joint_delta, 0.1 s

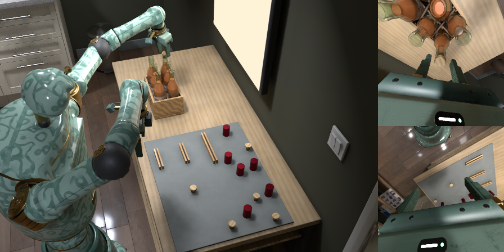R joints 135 5 -96 98 158 -101 119, 346 45 1180, 0 0 -100, 0 100 0, 110. L joints 94 80 -69 54 115 -116 55, 406 726 1079, 12 12 -99, -71 71 0, 46. Torso joints 334. Base. Camera 499 -908 2161, 1 72 -69, 100 -2 -1

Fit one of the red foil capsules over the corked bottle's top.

L506498503500500489506500 B500500500
